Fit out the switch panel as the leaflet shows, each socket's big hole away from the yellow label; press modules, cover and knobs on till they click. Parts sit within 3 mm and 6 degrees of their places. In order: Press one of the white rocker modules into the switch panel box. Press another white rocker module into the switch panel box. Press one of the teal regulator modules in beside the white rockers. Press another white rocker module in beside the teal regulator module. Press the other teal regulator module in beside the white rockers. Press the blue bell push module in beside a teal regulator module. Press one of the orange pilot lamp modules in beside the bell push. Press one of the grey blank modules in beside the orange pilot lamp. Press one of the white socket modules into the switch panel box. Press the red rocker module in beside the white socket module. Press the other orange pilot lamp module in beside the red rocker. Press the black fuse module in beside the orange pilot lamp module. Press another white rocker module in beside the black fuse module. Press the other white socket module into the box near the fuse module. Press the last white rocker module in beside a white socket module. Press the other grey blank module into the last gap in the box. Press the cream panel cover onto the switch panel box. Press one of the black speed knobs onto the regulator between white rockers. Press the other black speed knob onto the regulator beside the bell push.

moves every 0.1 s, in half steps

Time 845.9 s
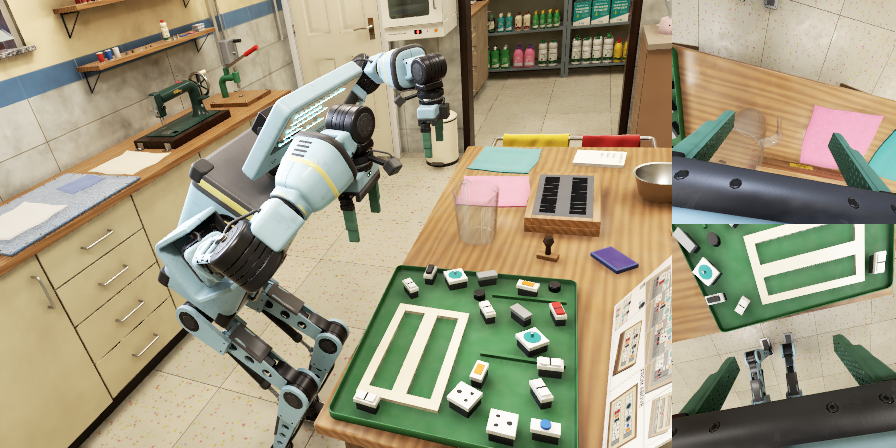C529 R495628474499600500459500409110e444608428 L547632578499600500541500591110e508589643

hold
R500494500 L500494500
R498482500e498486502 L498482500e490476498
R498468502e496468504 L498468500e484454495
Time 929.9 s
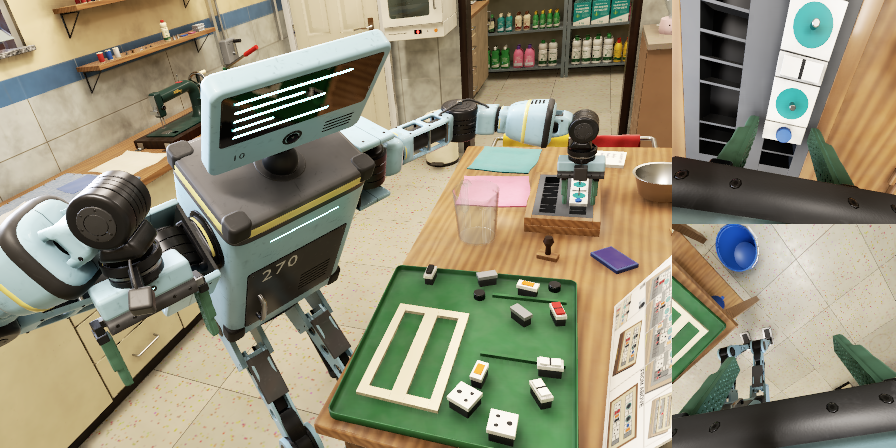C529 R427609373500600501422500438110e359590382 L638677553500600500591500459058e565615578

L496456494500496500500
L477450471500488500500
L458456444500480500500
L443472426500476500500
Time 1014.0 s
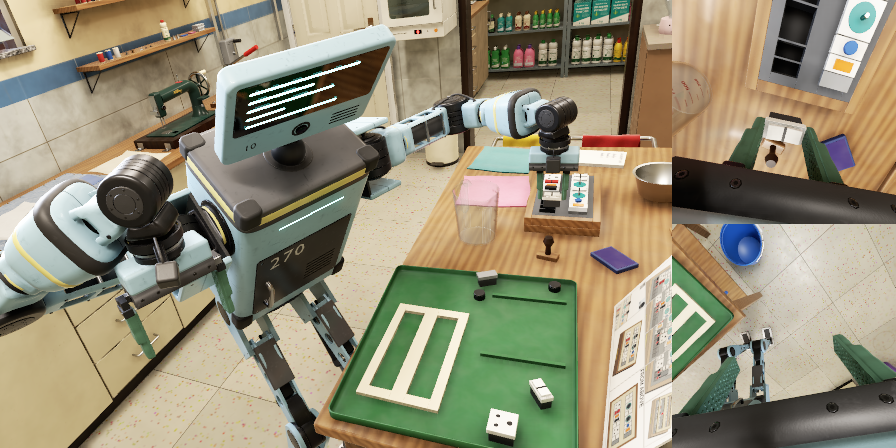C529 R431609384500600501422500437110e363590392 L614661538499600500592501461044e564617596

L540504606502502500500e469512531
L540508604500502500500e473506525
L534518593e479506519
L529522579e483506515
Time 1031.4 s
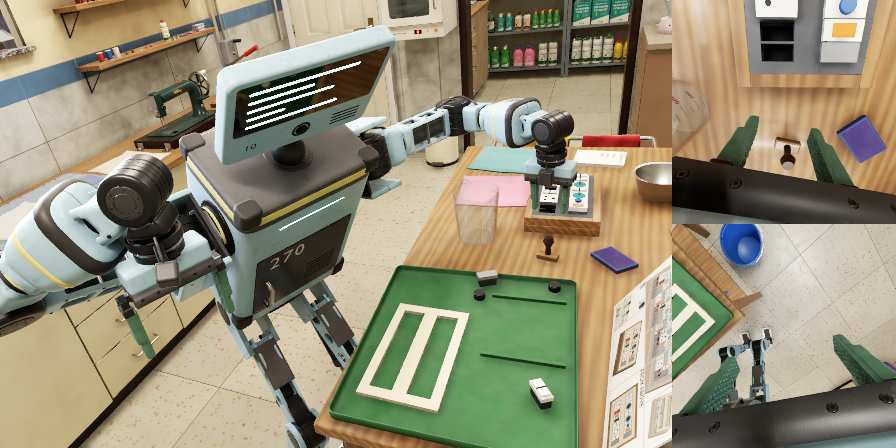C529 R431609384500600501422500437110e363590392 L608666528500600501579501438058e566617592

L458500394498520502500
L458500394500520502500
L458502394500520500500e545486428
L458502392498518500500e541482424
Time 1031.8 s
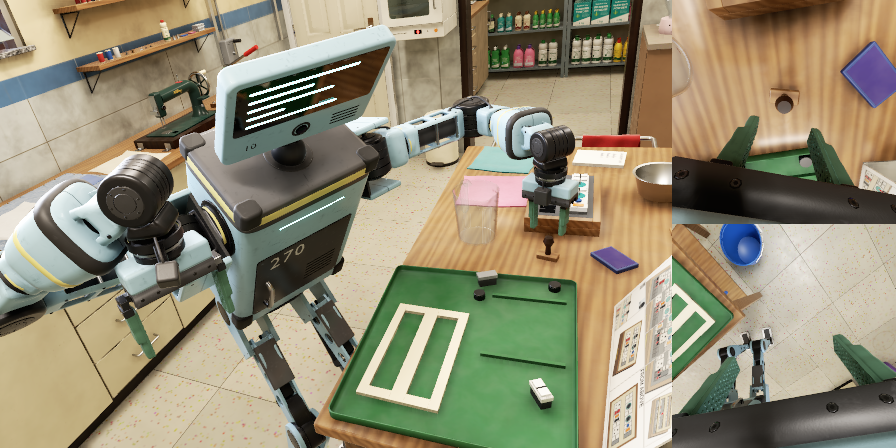C529 R431609384499600501422500437110e363590392 L599667506499600501569501428058e576614578

L458500394498518500500e537480417
L458500396500518500500
L458500394500520500500
L458500394498520500500
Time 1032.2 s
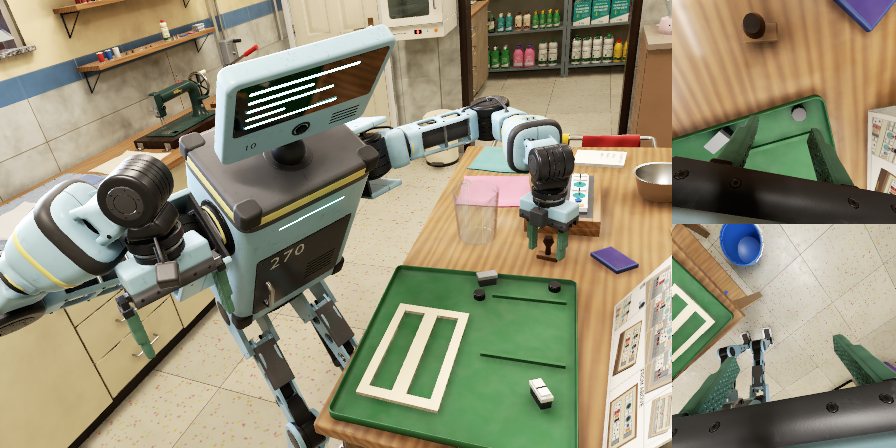C529 R431609384499600501422500437110e363590392 L590667483500600501558501419058e583611559

L458502394498518500500
L458500394500518500500e508488394
L458500394500520500500e502486396
L458502394498520500500e494492396
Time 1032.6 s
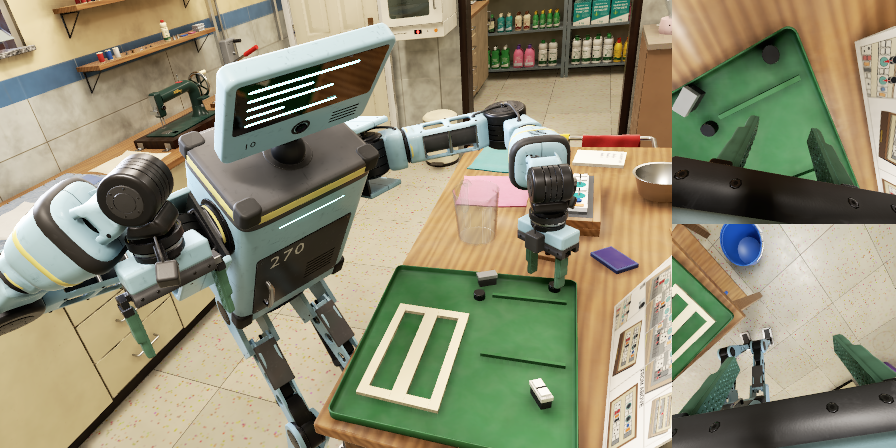C529 R431609384500600501422500437110e363590392 L581667460500600501546501411058e585609536

L458502396500518500500e486496393
L458496392498518500500
L458502394498520500500
L458506396500520498500
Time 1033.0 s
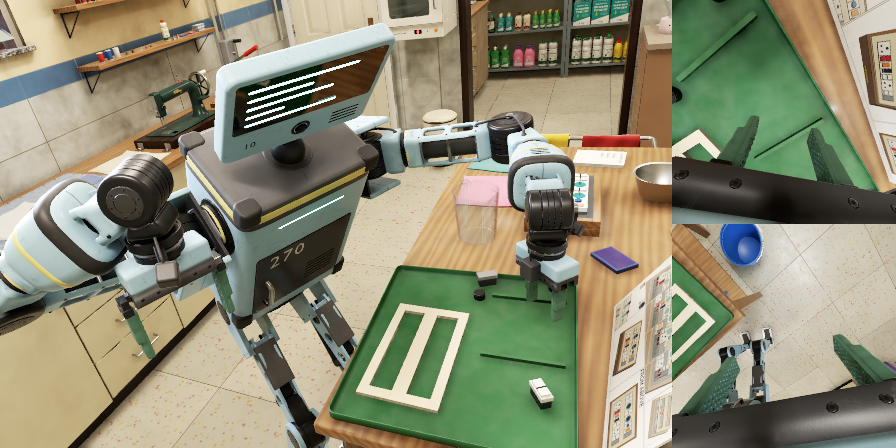C529 R431609384500600501422500437110e363590392 L573667437499600501533501406058e580609513

L460506394500518498500
L460514398498518500500e450506402
L466522409498518500500
L471526423498514498500
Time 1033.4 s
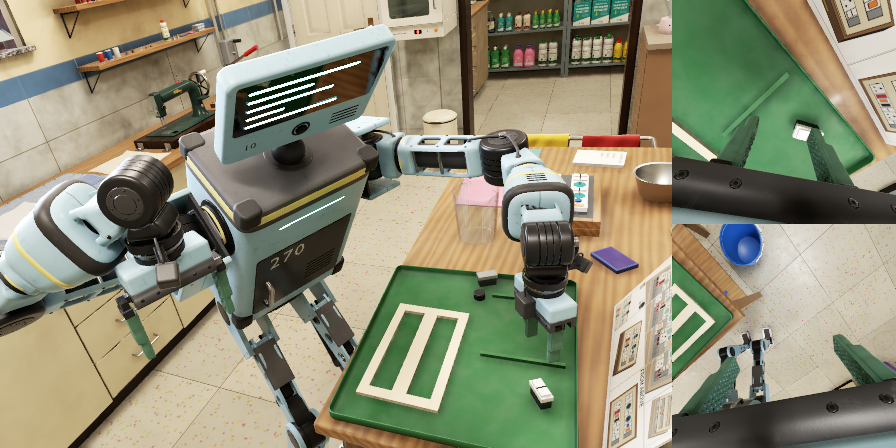C529 R431609384499600501422500437110e363590392 L564670415500600501520501402058e570610492

L478528443498510498500
L486524459500508500500
L493518474500506500500
L497510486
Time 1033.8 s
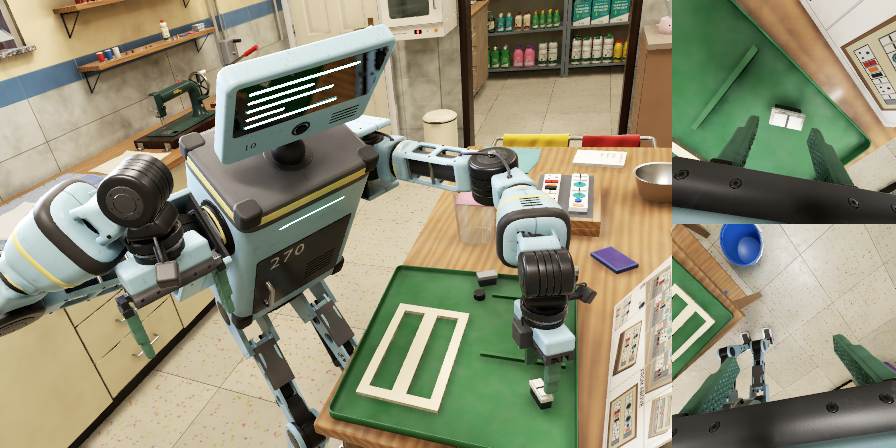C529 R431609384500600501422500437110e363590392 L560675406500600501513501401058e562614482

L498504494
hold
L500500500
hold
L502502500
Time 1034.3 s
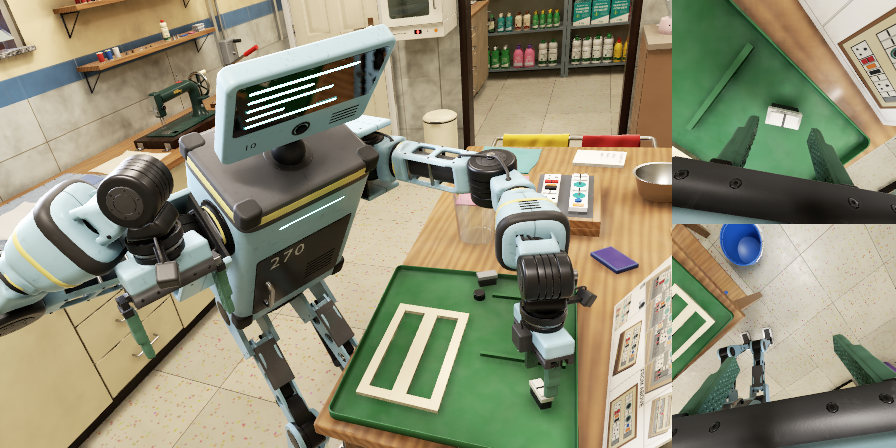C529 R431609384500600501422500437110e363590392 L560675405500600501513501401058e562615481

L504514502
L504528504500500498500
L502532502
L500528500
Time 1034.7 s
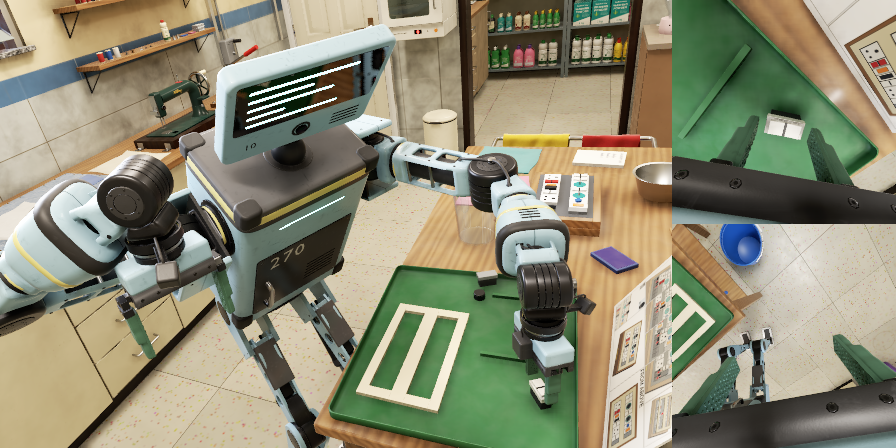C529 R431609384500600501422500437110e363590392 L561680405501600501513501401058e562617482

L500520500
L500512500
hold
L500502500
L500500500500500500460
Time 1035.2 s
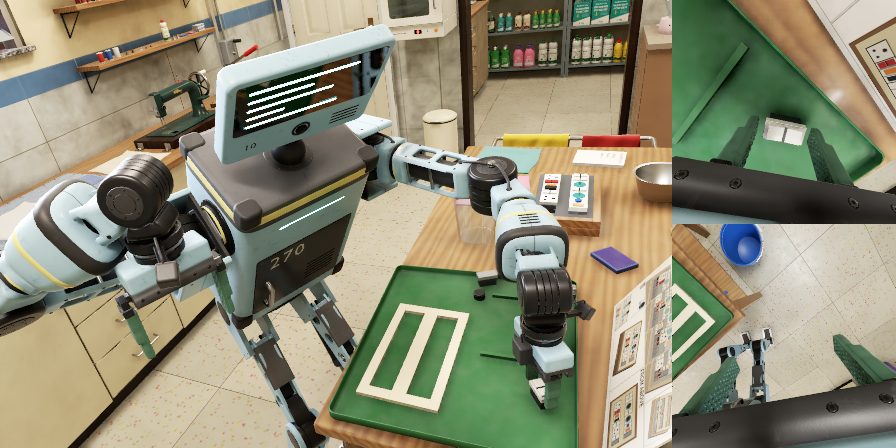C529 R431609384500600501422500437110e363590392 L561683405501600501513500401058e561619481

L500500500500500500460
L500500500500500500460
L500500500500500500460
L500500500500500500490
L500500500500500500490
L500500500500500500490
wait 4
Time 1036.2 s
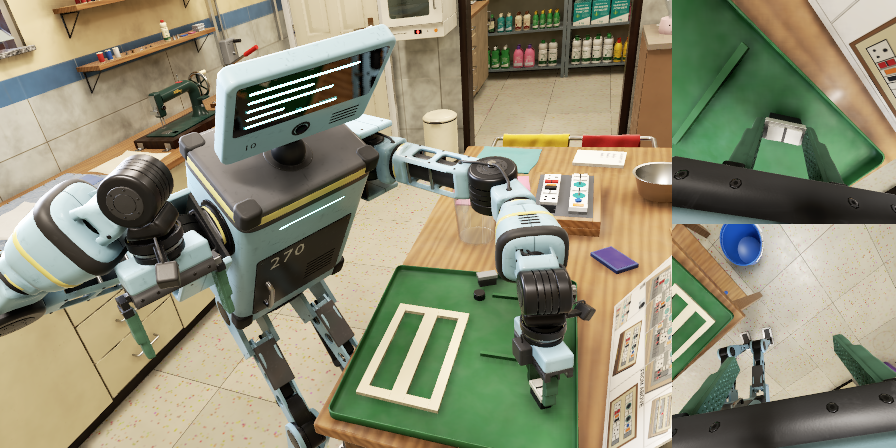C529 R431609384500600501422500437110e363590392 L561683405501600501513500401044e561619481

L500476500
L502450502e504468502
L504424508500494500500e510452512
L509416522500490502500
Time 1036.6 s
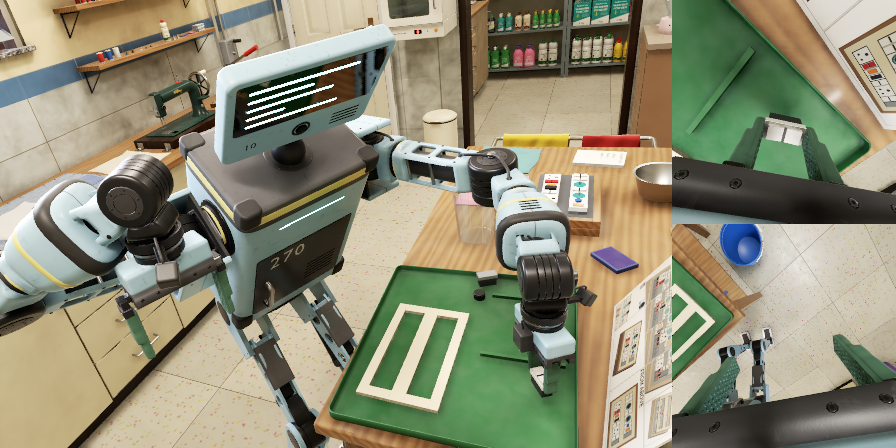C529 R431609384500600501422500437110e363590392 L561674406501600501515500401044e563613483

L520426551500486502500
L533448581500482502500
L538472600500480502500
L540488606500480502500e556486600
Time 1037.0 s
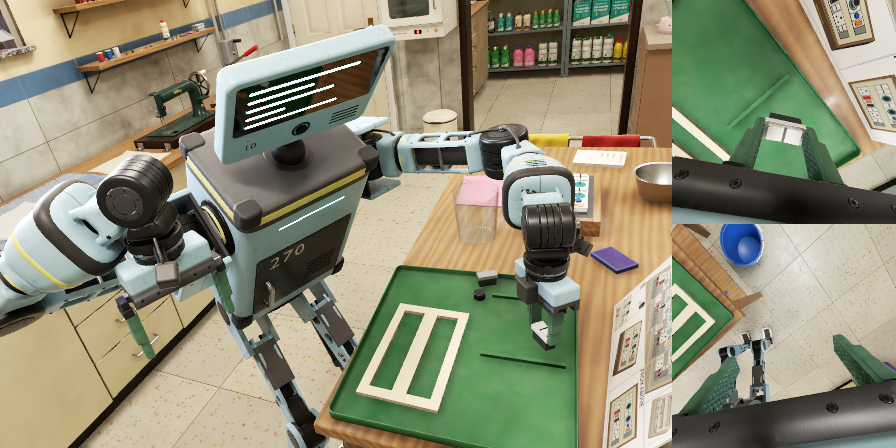C529 R431609384500600501422500437110e363590392 L567661421500600500527500404044e574607498

L542498606502480500500e546488600
L542500606502480500500
L542502606502480502500
L542502606500480502500
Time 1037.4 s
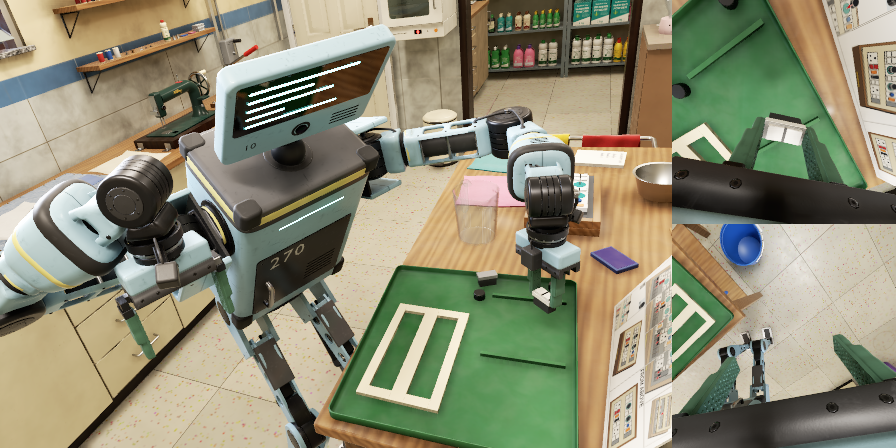C529 R431609384500600501422500437110e363590392 L576661444500600500541500409044e582606521

L542502606500480502500
L542500606502480500500e510504604
L542500606502482500500e502504604
L540500606502482502500e496508604
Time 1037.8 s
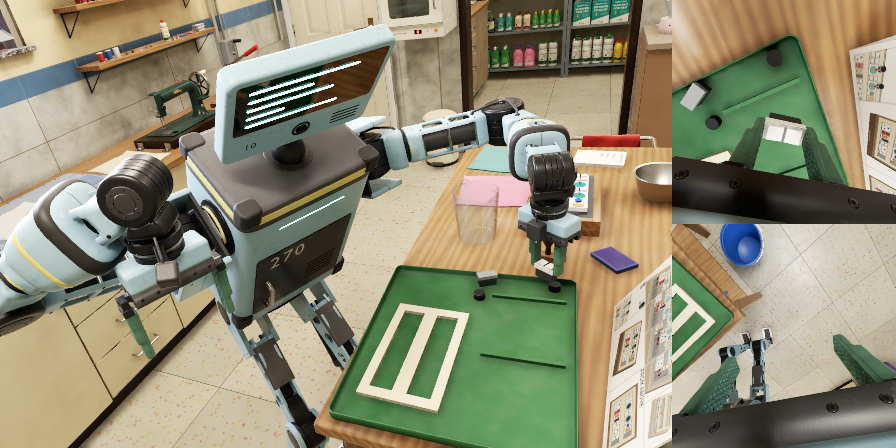C529 R431609384500600501422500437110e363590392 L585661467500600500554500416044e585608544

L542502606502480502500e490512602
L542500604500480500500e482514599
L542500604500480500500e476514595
L542500606500480500500
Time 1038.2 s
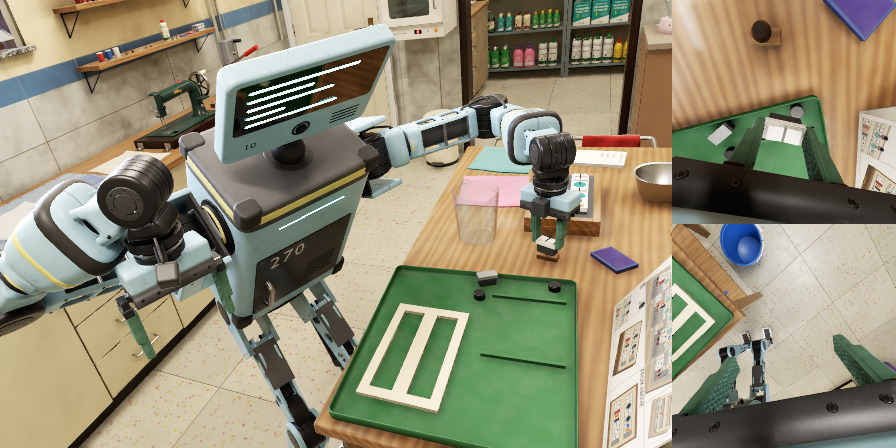C529 R431609384500600501422500437110e363590392 L593661489499600500565500424044e581611565

L542500606502482500500
L542500606502482500500
L542500604500480500500
L542500604500480500500
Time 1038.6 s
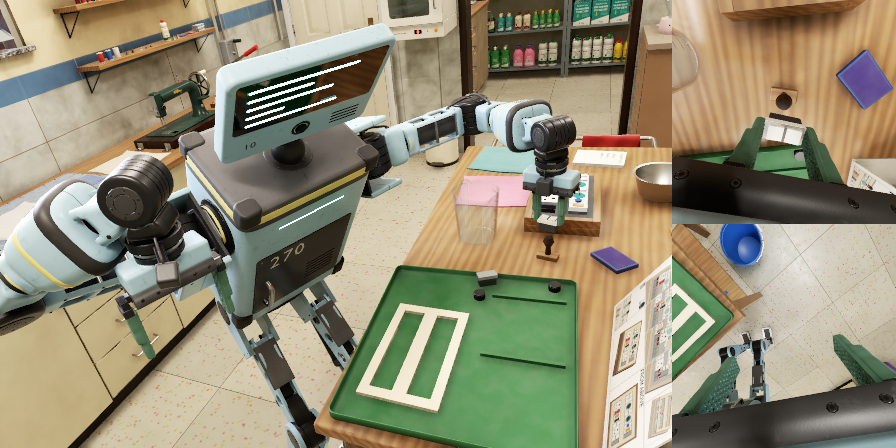C529 R431609384500600501422500437110e363590392 L602661512499600499575500434044e573614583

L542500606502480500500
L542500606502480500500e458518552
L542504606500480500500e460520546
L540510604500482500500e462518539
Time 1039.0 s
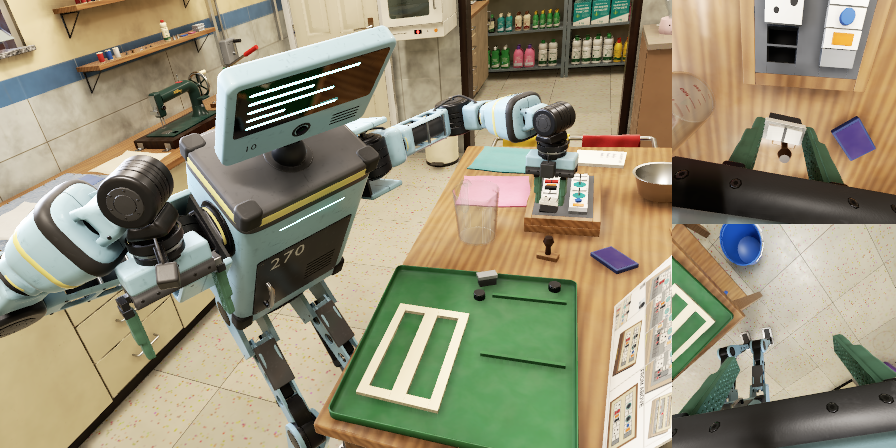C529 R431609384499600501422500437110e363590392 L611662535498600499584501446044e564618595

L536516592502484500500e469510531
L531524577502484500500e475510523
L524524559500488500500
L516522543500492500500
